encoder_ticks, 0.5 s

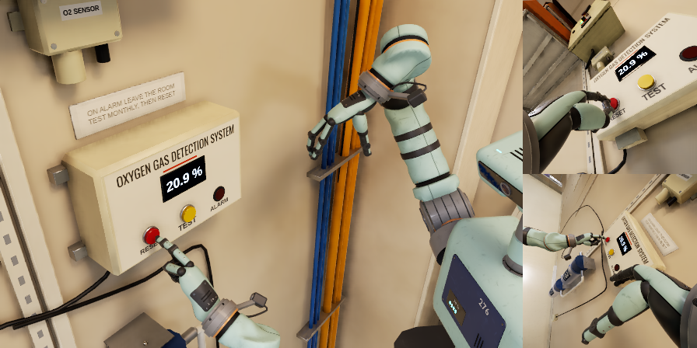R joints 151 67 -86 92 -108 125 -164, 318 -134 1604, 0 0 -100, 100 0 0, 81, tips 13 -10 103, 18 89 104, 3 89 105. L joints 71 32 -48 81 -43 -24 138, 636 -26 1457, 68 -72 -14, -28 -8 -96, 0, tips 27 -65 80, 24 -92 102, 4 -33 54. Torso joints 430. Camera 536 574 1978, -9 -86 -50, -99 10 1
3769,2806,1069,3098,824,3466,182,81,13,-10,103,18,89,104,3,89,105,2861,2417,1506,2972,1557,1775,3624,0,27,-65,80,24,-92,102,4,-33,54,430

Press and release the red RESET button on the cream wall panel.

3769,2807,1070,3099,824,3466,182,81,13,-10,103,18,89,104,3,89,105,2797,2602,1496,3220,1707,1687,3593,0,27,-65,80,24,-92,102,4,-33,54,430
